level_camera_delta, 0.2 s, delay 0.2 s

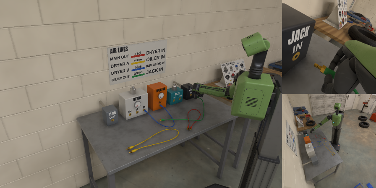R 542 934 1757, -4 97 25, 75 -14 64, 3, tips 18 34 106, 18 58 107, 7 45 63, -10 44 56. Base. Camera 986, 0 45 89, 100 0 0

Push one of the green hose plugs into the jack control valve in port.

R490517521493505503497t502518490i503483489m500500500r500500500 B500500500
